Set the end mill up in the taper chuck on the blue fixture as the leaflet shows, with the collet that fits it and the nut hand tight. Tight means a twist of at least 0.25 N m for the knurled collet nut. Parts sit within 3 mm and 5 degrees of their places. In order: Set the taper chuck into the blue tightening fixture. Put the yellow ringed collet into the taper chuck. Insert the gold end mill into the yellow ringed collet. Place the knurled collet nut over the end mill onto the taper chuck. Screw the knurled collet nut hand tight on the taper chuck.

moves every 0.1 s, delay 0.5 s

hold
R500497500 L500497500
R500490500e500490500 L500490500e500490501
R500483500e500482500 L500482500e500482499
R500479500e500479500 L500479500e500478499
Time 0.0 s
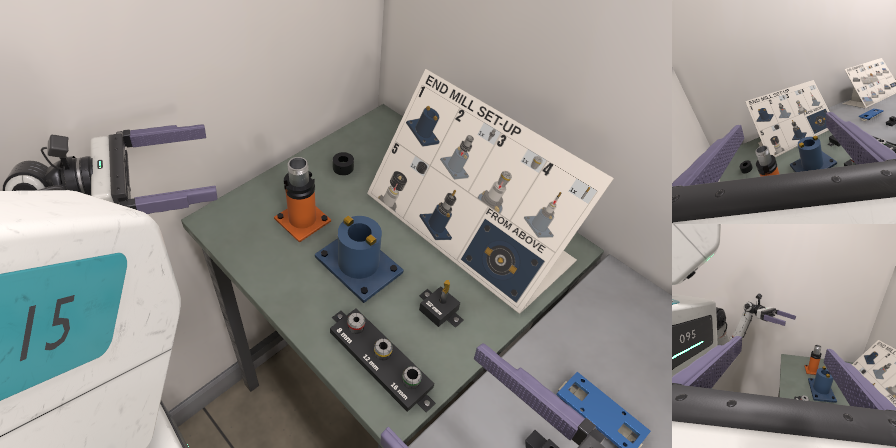C550 R523637309435507575576501565128e544692218 L447654413596507527527507404128e379717361

R500481500e500480500 L500481500e500480499
R500485500e499484499 L500485500e501484498
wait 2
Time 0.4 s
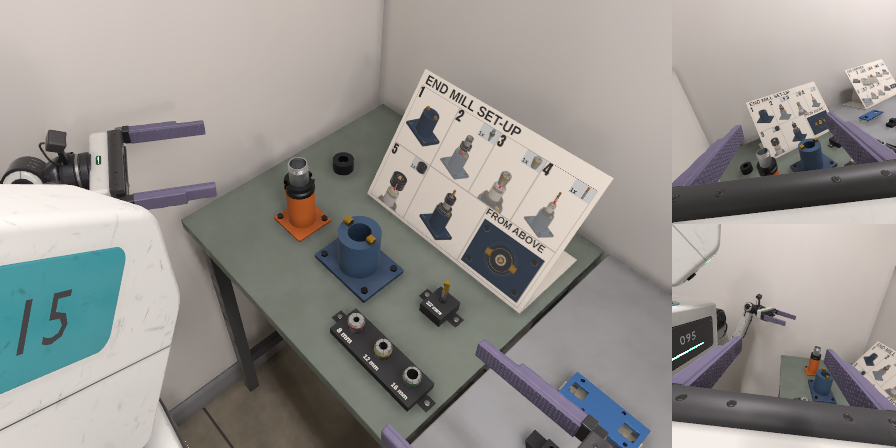C550 R523634309435507575576501566128e544690218 L447651413596507527527507404128e379715362

hold
hold
R500499500
L500500501500500500460
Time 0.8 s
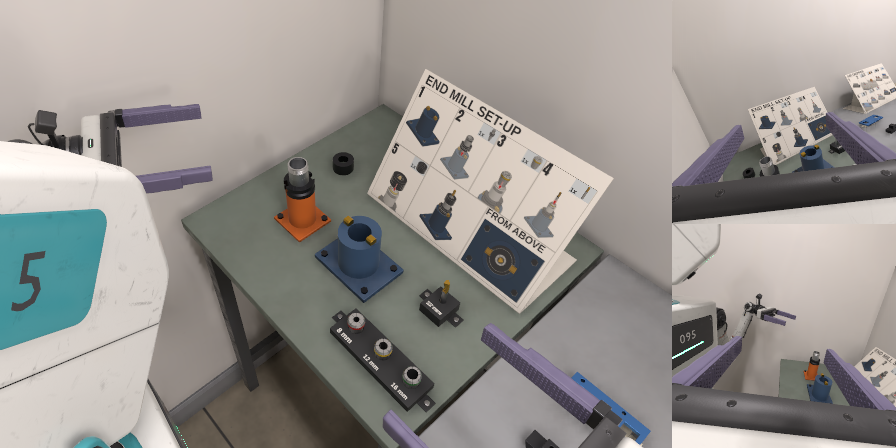C550 R523626309435507575576501566128e544681218 L447644413596507527527507404128e379707362

L503503503499499502460
L507508507497497504460
L513516513494494508500
L519523519491490511460
L524530525488486513478
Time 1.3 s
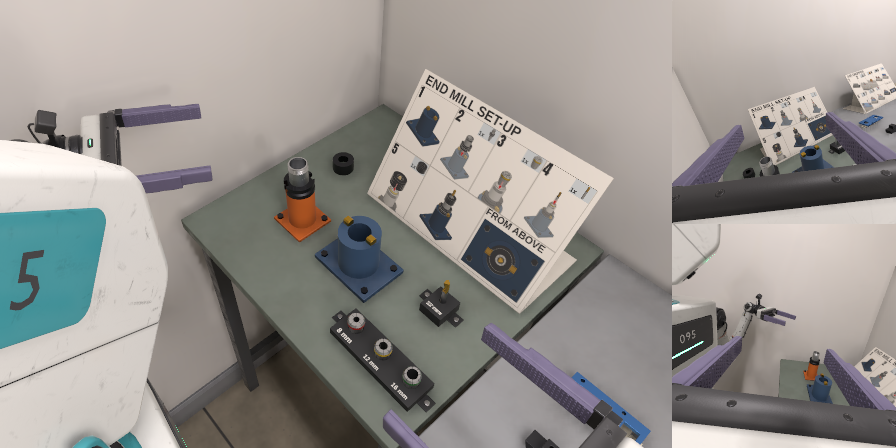C550 R523627309435507575576501565128e544681218 L447644413596507527527507404128e379706361

L528536530487483515500
L530538532489481515500
L530538532490479514500
L529537531492480511500e507472533
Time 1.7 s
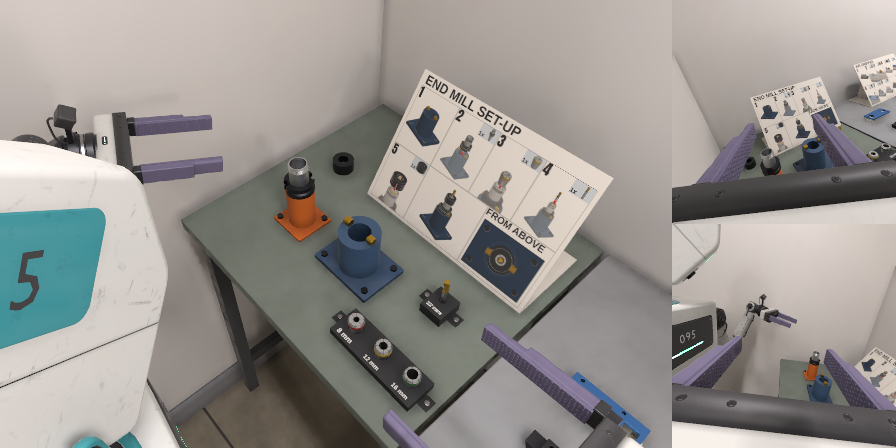C550 R523627309435507575576501565128e544681218 L451649418593517533533503406087e377705363

L525536529495481509500e514478529
L519534523497485506500
L513530517499490504500
L508522510499495502500
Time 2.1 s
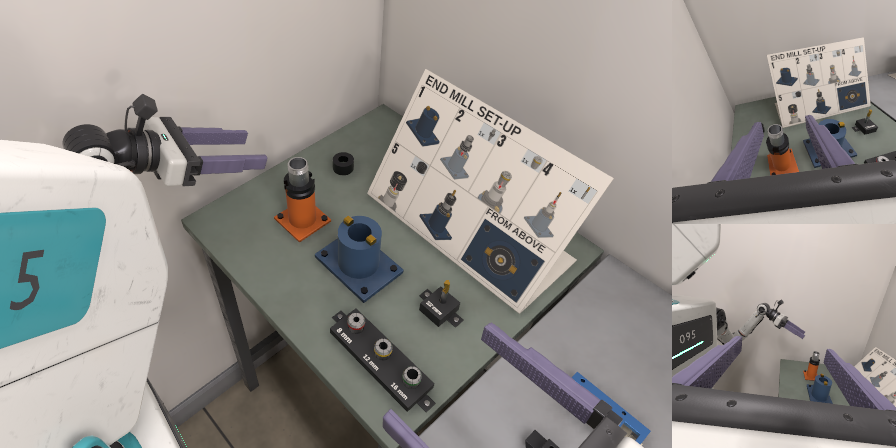C550 R523627309435507575576501565128e544681218 L464665431576543549556497417066e371695372

L504514505
L502507502
hold
hold
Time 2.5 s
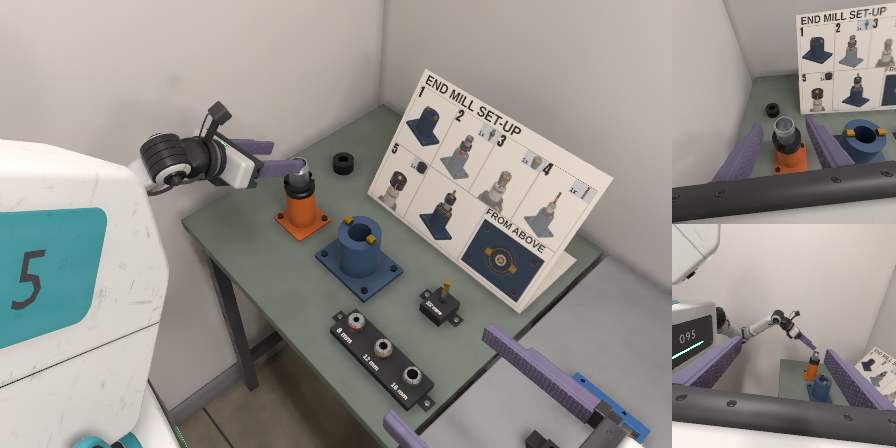C550 R523627309435507575576501565128e544681218 L474680442555556562575499434066e376685384

L500500500
hold
L501503502
L503506504
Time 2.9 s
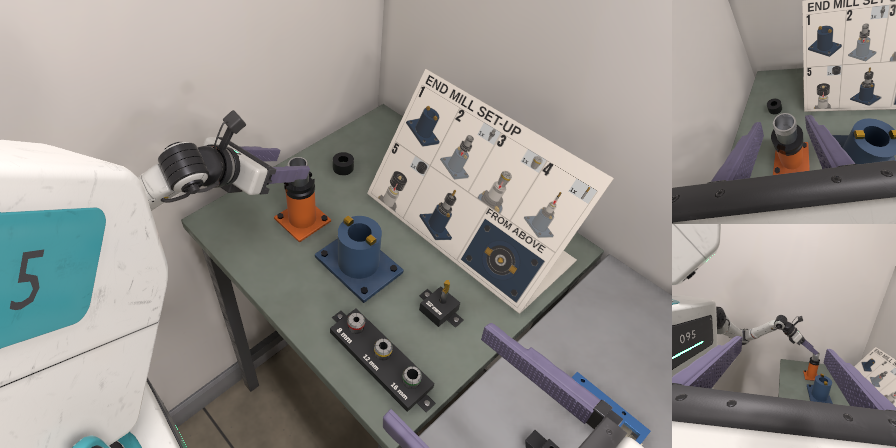C550 R523627309435507575576501565128e544681218 L476685444553557563577500436066e378687385

L506510507500499500500
L508513510
L509515511
L509514510501500500500
L507511508
L504507505
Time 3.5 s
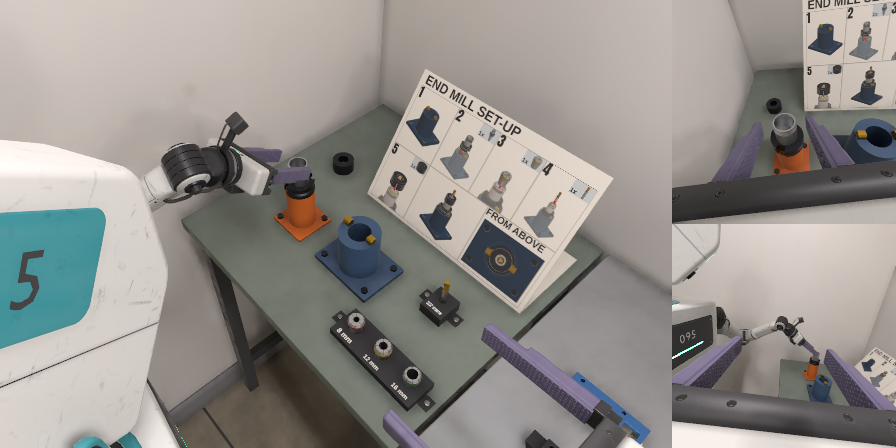C550 R523627309435507575576501565128e544681218 L477687445553557563577500436066e378687384

L502503502
hold
hold
L500500500500500500460
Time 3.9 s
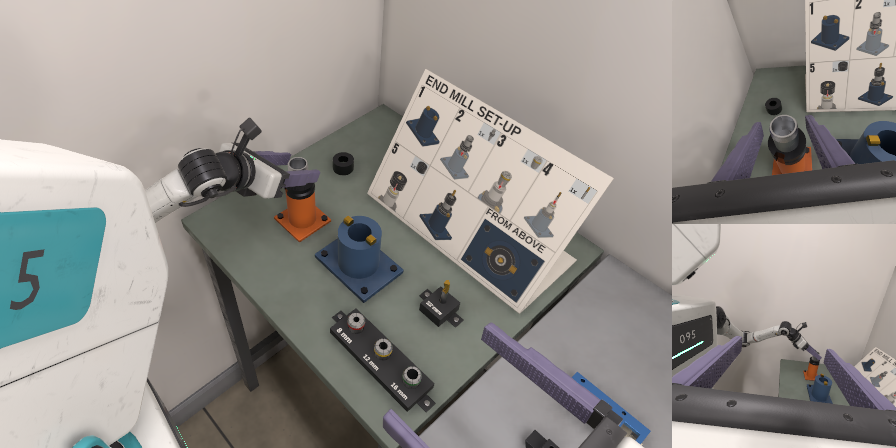C550 R523627309435507575576501565128e544681218 L480693450552557564577500436066e381689384

L500500500500500500460
L500500500500500500460
hold
L500500500500500500460
L500500500500500500490
L500500500500500500490
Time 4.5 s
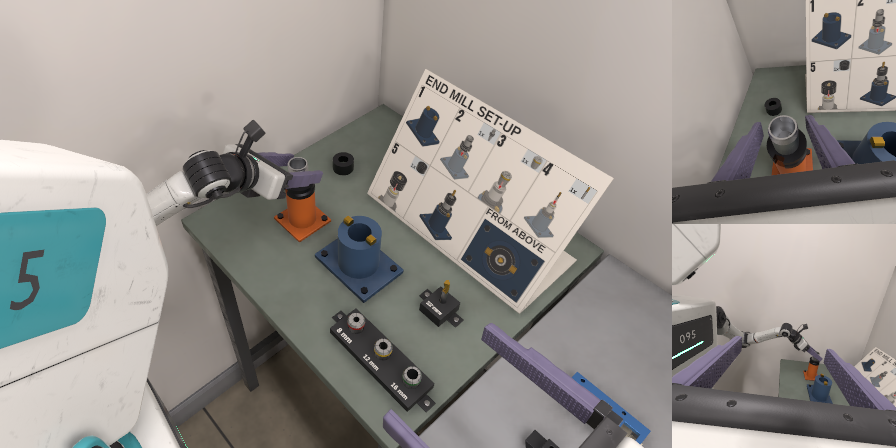C550 R523627309435507575576501565128e544681218 L481695451552556564577500436066e382690384

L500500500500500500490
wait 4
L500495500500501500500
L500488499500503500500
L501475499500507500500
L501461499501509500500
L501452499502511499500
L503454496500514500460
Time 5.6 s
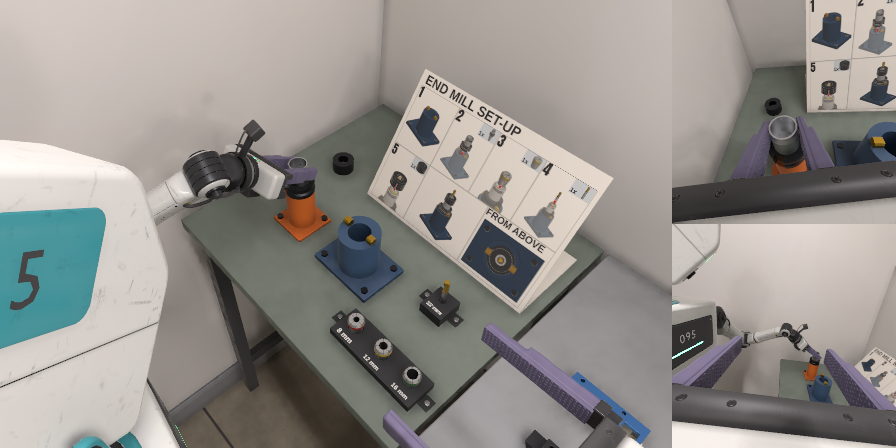C550 R523627309435507575576501565128e544681218 L481695451553556564577500436039e382690384

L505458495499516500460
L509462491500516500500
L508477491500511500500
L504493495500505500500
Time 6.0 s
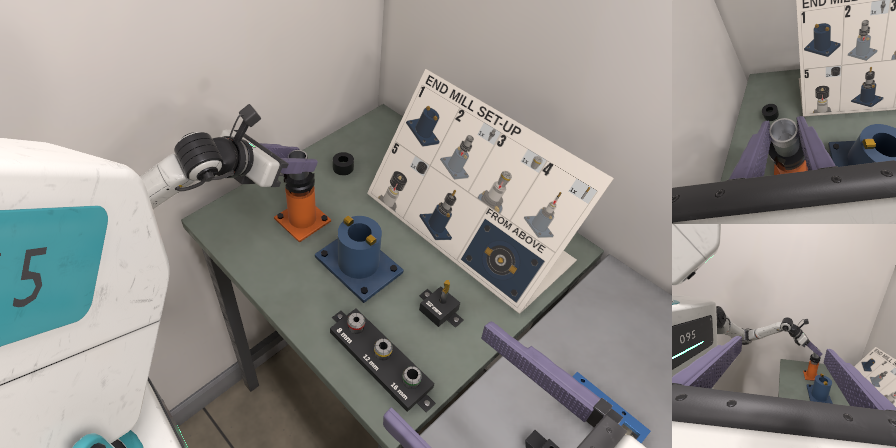C550 R523626309435507575576501566128e544681218 L482683451559556558570501429042e381681390

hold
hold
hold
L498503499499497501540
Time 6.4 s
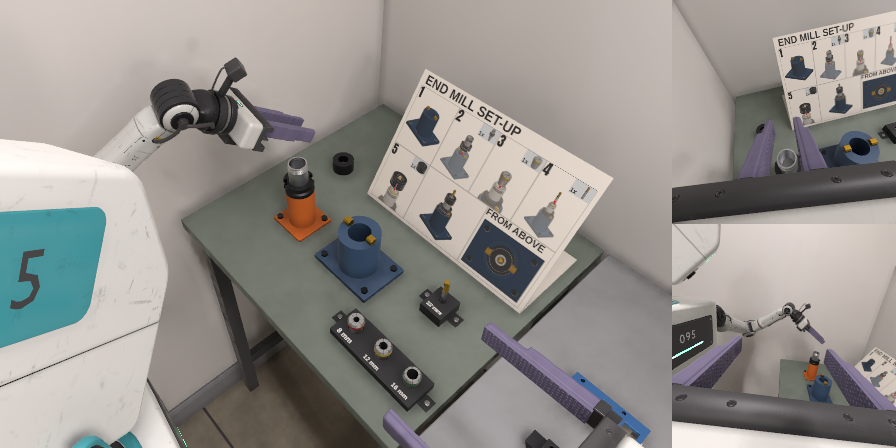C550 R523627309435507575576501565128e544681218 L484665448570556544552501415013e381671395

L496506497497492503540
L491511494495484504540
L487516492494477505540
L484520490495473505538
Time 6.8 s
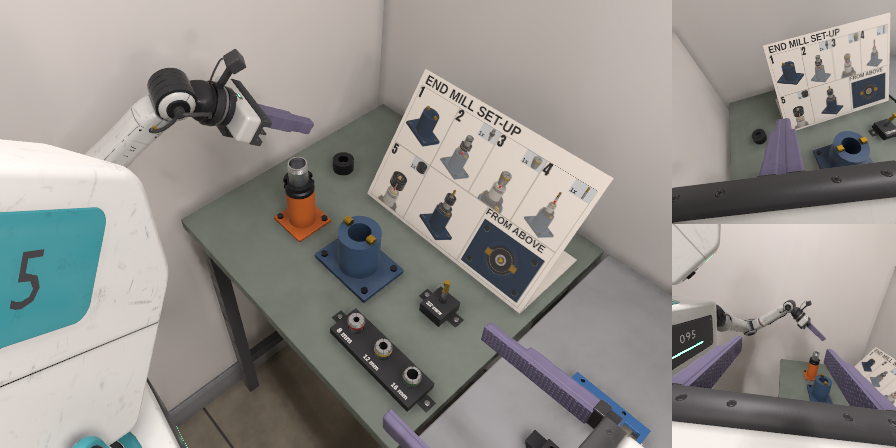C550 R523627309435507575576501566128e544681218 L485665447571557542550501413000e381671395

L484522491497472504500
L489527496499477502500
L495530502500484501500
L499525504499492501500
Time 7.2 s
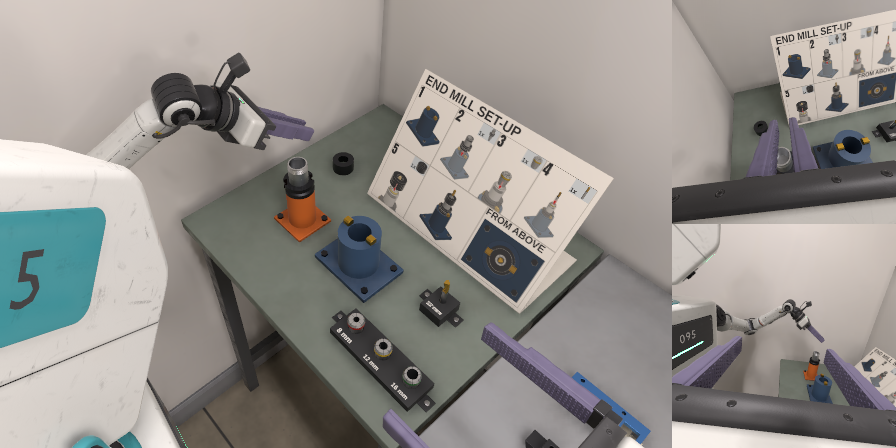C550 R523627309435507575576501565128e544681218 L483668446563561548561499421028e381670396

L500516505499497501500
L501508503
hold
hold
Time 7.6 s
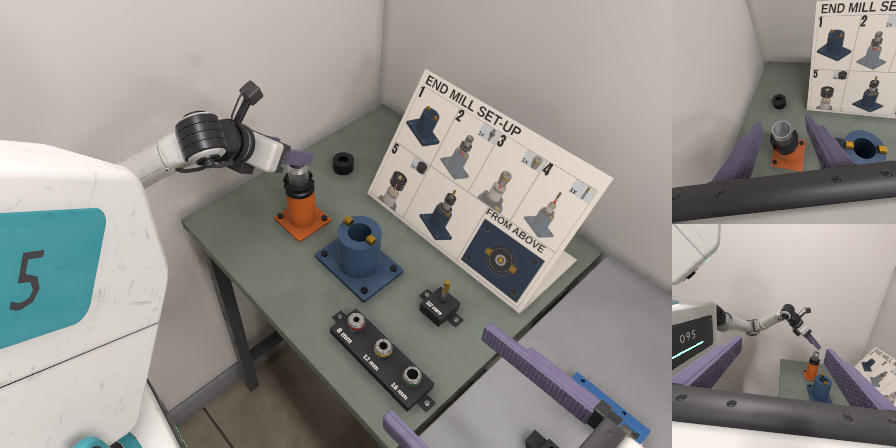C550 R523627309435507575576501565128e544681218 L477677442538566565586500450066e387672397

hold
L501502502
L502505504
L504511507
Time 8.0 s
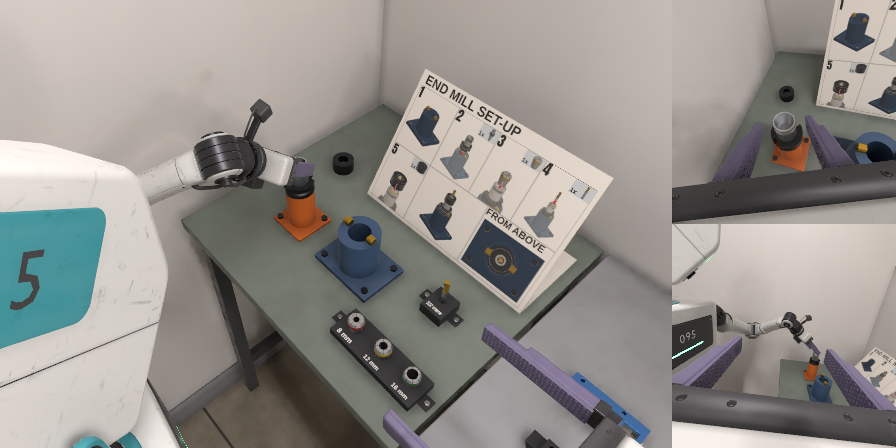C550 R523627309435507575576501565128e544681218 L477685444532567567590500457066e388675396

L505514510
L505516512501500500500
L505516511
L504512508
L503507505500500499500
